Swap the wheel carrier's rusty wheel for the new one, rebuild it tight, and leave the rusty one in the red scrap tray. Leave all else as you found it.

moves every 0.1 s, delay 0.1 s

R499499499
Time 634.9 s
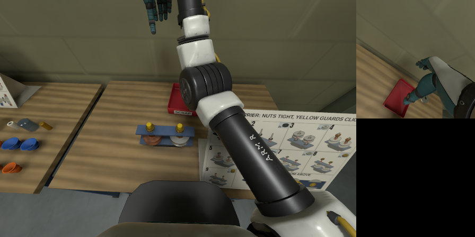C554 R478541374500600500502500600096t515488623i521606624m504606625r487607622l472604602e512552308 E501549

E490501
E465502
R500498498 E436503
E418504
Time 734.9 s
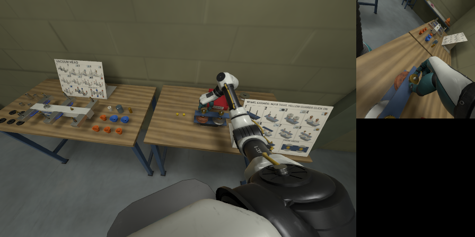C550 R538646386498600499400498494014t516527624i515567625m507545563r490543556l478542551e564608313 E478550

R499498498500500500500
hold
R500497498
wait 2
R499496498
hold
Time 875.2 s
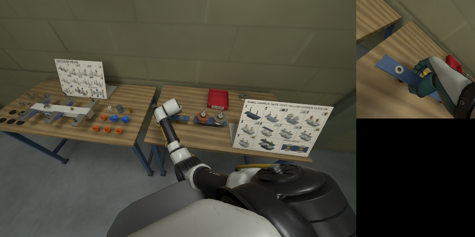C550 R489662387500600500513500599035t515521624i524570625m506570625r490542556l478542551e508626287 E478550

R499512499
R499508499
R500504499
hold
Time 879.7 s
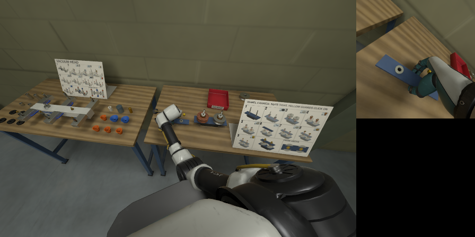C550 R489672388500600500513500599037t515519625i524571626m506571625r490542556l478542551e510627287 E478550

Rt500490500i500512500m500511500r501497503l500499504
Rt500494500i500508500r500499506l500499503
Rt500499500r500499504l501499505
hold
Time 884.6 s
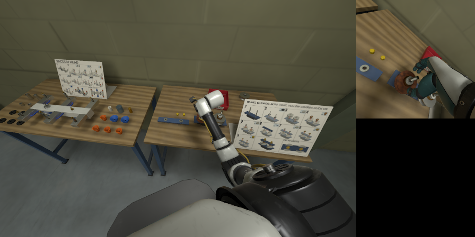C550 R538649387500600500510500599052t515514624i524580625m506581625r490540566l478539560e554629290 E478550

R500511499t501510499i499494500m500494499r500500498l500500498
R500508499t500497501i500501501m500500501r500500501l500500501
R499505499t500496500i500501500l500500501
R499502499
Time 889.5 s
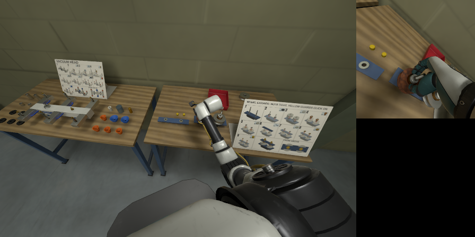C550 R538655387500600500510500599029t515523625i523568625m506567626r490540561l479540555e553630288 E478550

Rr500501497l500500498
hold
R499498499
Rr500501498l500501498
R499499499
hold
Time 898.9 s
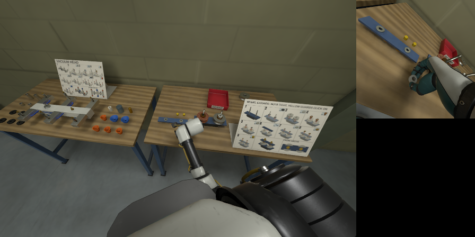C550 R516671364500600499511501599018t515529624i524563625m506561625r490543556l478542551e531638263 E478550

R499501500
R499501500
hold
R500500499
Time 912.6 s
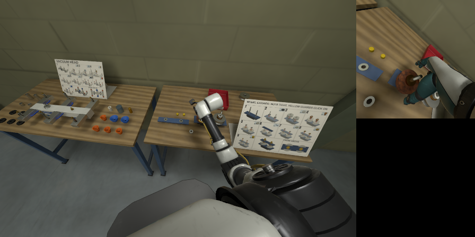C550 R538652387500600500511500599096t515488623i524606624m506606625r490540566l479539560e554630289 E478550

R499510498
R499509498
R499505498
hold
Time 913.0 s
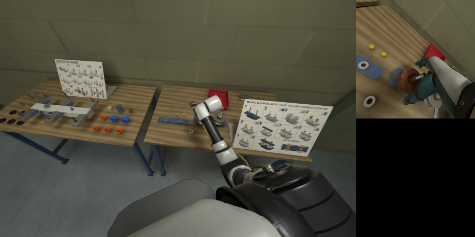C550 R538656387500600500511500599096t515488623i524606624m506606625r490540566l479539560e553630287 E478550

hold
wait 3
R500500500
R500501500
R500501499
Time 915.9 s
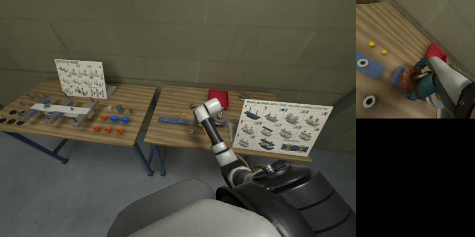C550 R538659387500600500511500599074t515500625i524591625m506589625r490540566l479539560e553631286 E478550

Rt500499500m500495500
Rt501507500i500496500m500497499r500500499
Rt501522500i499489500m500491498r500500497l500500498
Rt502534498i499483500m500485497l501500497
R498498499t502534497i499484500m500483497r500500497
Rt502535496i499481499m500481497r500500497l501501497
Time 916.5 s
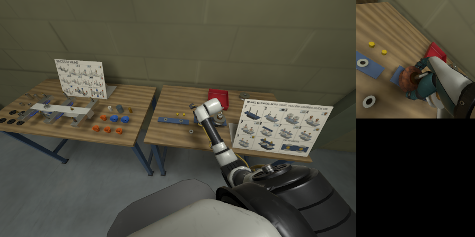C550 R538659387500600500511500599069t515503625i523588625m506586625r490540564l479539558e553631286 E478550

Rm500481496r500500497
Rr500500497l500500498
Rr500501497l500500498
hold
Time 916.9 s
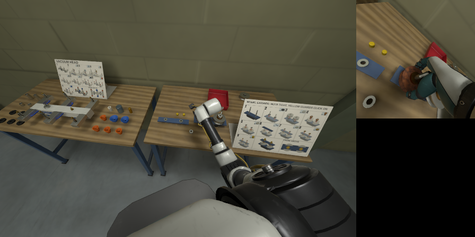C550 R538660387500600500511500599067t514504625i524587625m506585625r490540560l479540554e553631286 E478550

Rr500501497l500501498
hold
hold
Rt504535495r500501499l500501499
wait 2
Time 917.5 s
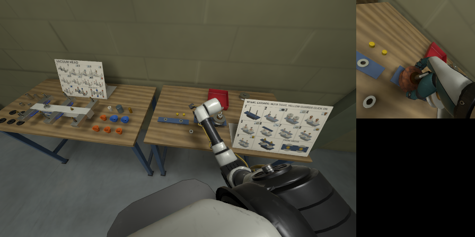C550 R538660387500600500511500599067t514504625i524587625m506585625r490542557l478541552e553631286 E478550

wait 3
R499496499
R499495499
R499494500
R499492499
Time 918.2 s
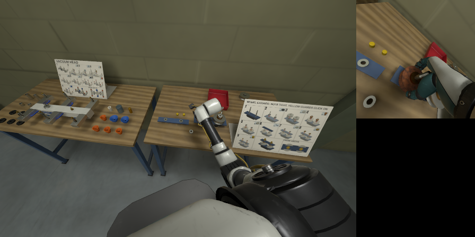C550 R538660386500600500511500599067t515504624i524588625m506585625r490542556l478542551e553631286 E478550

R499490499
R499489499
R498489499
R498489499
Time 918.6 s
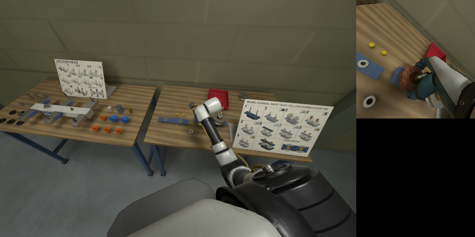C550 R538658386500600500511500599067t515504624i524587625m506585625r490542556l478542551e553631286 E478550

R499486499
R499486499
R499488499
R499491499
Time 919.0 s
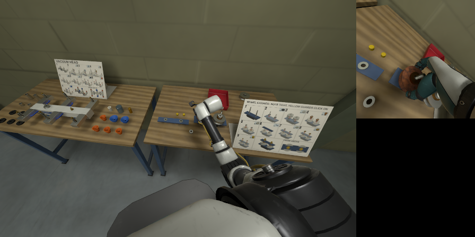C550 R538655386500600500511500599067t515504624i524587625m506585625r490542556l478542551e553630287 E478550

R499490499
R499489499
R499490498
R499491498
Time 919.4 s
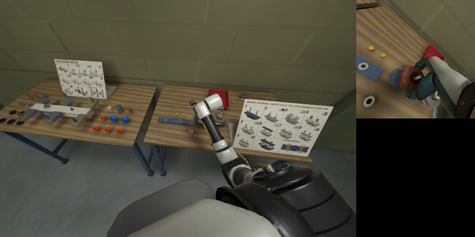C550 R538653386500600500511500599067t515504624i524587625m506585625r490542556l478542551e553630288 E478550

R499492499
hold
hold
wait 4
R499492498
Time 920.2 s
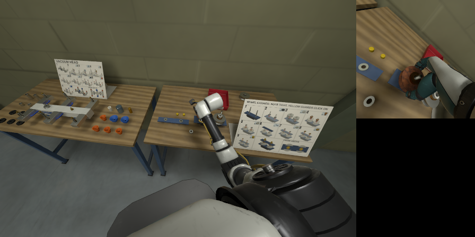C550 R538652386500600500511500599067t515504624i524587625m506584625r490542556l478542551e554630288 E478550

R498489498
R499486498
R499484498t502535496i498482499r499501499
R499482498
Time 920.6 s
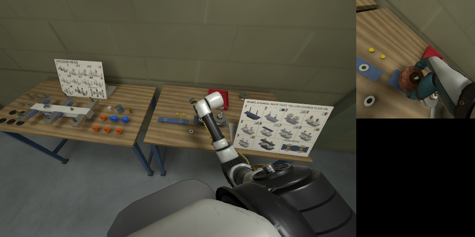C550 R538649386500600500511500599067t515504625i524587625m506584625r490542556l478542551e554629288 E478550

R499482499
R500483499
R500484499
R500484498
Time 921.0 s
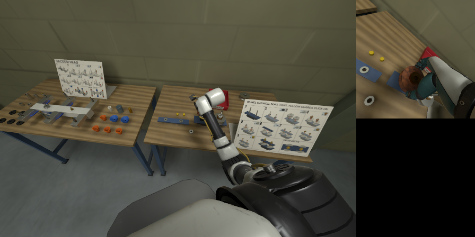C550 R538644386500600500511500599067t515504625i524587625m506584625r489543556l478542551e554628290 E478550

R499483498
R499482499
R499483499
R499484499
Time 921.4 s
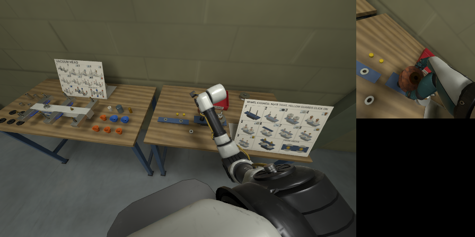C550 R538639386500600500511500599067t515504625i524587625m506584625r489543556l478542551e555627292 E478550

R499486498
R500489498
hold
Rt501535496
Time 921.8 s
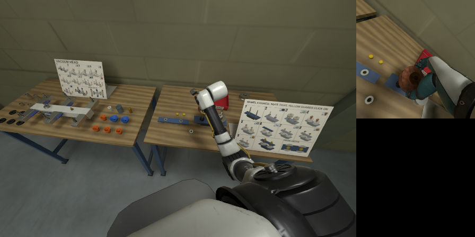C550 R538636386500600500511500599067t515504625i524587625m506584625r489543556l478542551e555626294 E478550

hold
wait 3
R498495498
hold
hold
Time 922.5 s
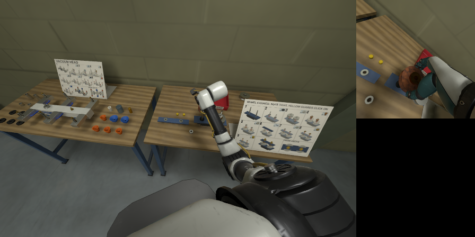C550 R538636386500600500511500599067t515504625i524587625m506584625r489543556l478542551e555626294 E478550

hold
R500488498
R500481498500499500500
R500475498500495500500
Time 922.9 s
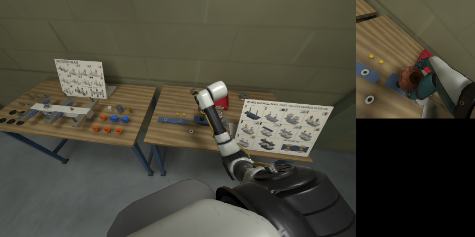C550 R538635386500600500511500599067t515504625i524587625m506584625r489543556l478542551e555626294 E478550

R499474498500490500500
R499473498500488500500
R499475498500489500500
R499483498500493500500
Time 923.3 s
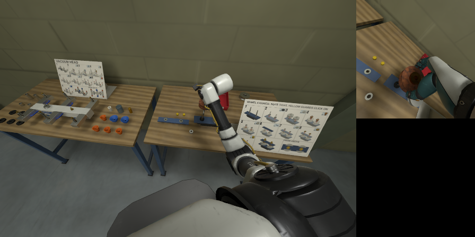C550 R538626386500600500499500600067t515504625i524587625m506584625r489543556l478542551e559622298 E478550

hold
hold
R499495499
hold
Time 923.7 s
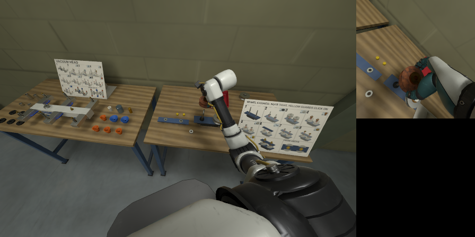C550 R538623386500600500493500600067t515504625i524587625m506584625r489543556l478542551e562621299 E478550

B503496504
B510487514
B519475527
Rm501483497 B525466535
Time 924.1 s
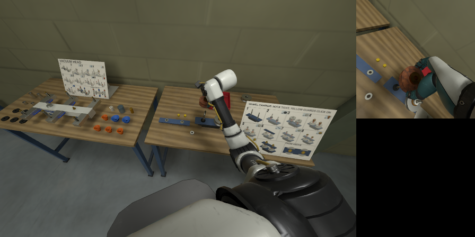C550 R539622387500600501493499600067t515504625i524587625m506584625r489543556l478542551e563621300 E478550

B527464537
B524469533
B515480521
hold
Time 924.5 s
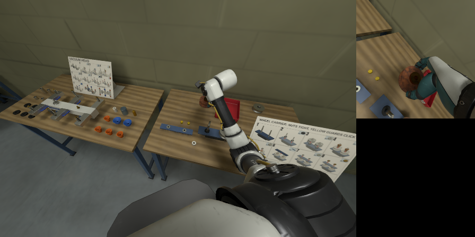C550 R537625385500600499493501600067t515504625i524587625m506584626r489543556l478542551e560620295 E478550

B500500501
B500501501
B501499502
B502497502
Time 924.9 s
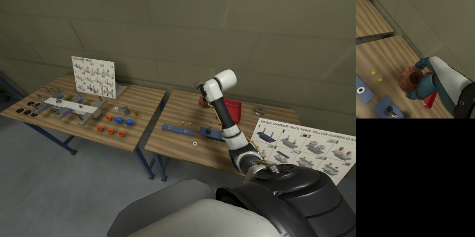C550 R537622385500600501493499600067t515504625i524587625m507584626r489543556l478542551e562621300 E478550

B503496503
B503495504
B504495505
B504495506
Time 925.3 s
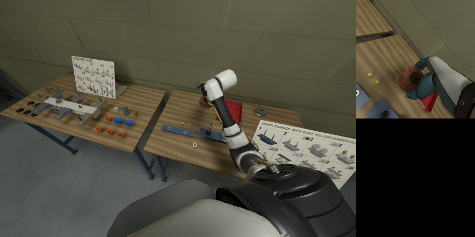C550 R538624386500600499493501600067t515504625i524587625m507584626r489543556l478542551e562620298 E478550

B504494507
R499495498 B504493507
B505493507
B506493508
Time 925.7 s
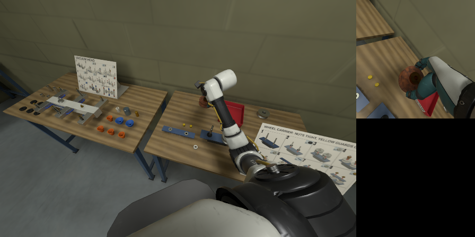C550 R538623386500600500493500600067t515504625i524587625m507584626r489543556l478542551e562621299 E478550

B506492508
B506492508
B506492509
B506491509
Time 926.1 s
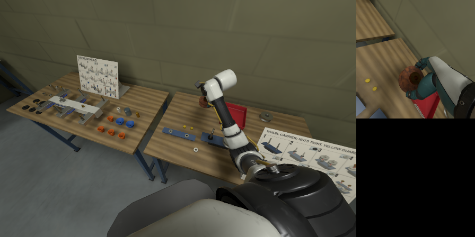C550 R538623386500600500493500600067t515504625i524587625m507584626r489543556l478542551e562621299 E478550

Rt503535496i497482499 B506491509
B506492509
B506492509
B506491509
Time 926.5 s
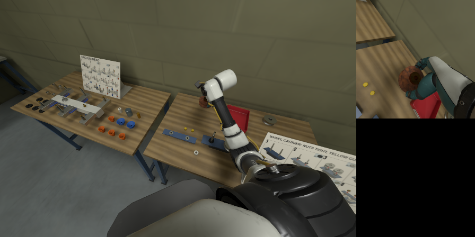C550 R538623386500600500493500600067t515504625i524587625m506584626r489543556l478542551e562620299 E478550

B506491509
B506492508
B506492508
B506492508
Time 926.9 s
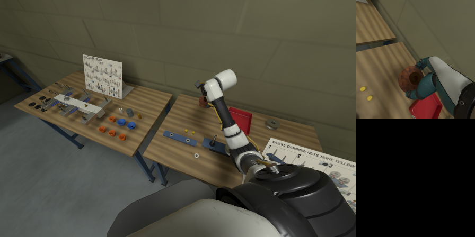C550 R538623386500600500493500600067t516504625i524587625m506584626r489543556l478542551e562620299 E478550

B505493507
B504494507
B504494506
B504494506
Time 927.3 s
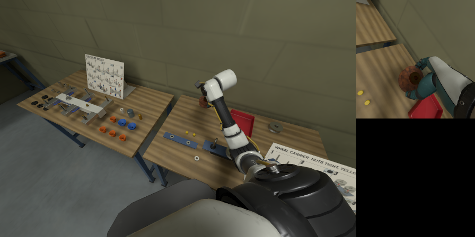C550 R538623386500600500493500600067t516504625i524587625m506584626r489543556l478542551e562621299 E478550

B504495505
B503496504
B503497504
B502497503
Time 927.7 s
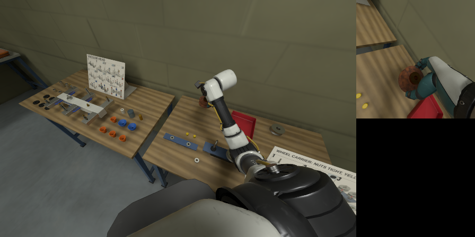C550 R538623386500600500493500600067t516504625i524587625m506584626r489543556l478542551e562620299 E478550

B501498502
B501499502
Rt500535496m500483496
hold
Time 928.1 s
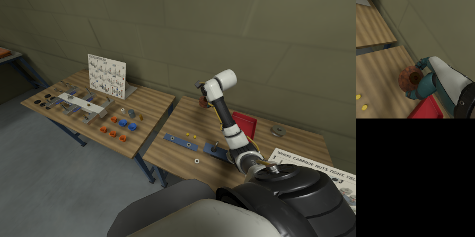C550 R538623386500600500493500600067t516504625i524587625m506584626r489543556l478542551e562621299 E478550

hold
hold
hold
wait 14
R499492506500496500500
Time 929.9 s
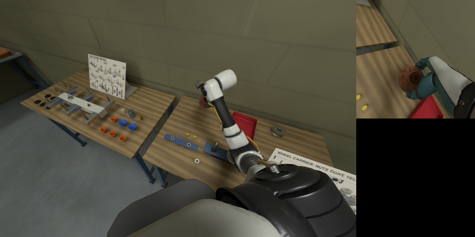C550 R538623386500600500493500600067t515504625i523587625m506584626r489543556l478542551e562620299 E478550

R500490514500492500500
R500488519501490500500
R501489519500489501500
R502488518500489501500
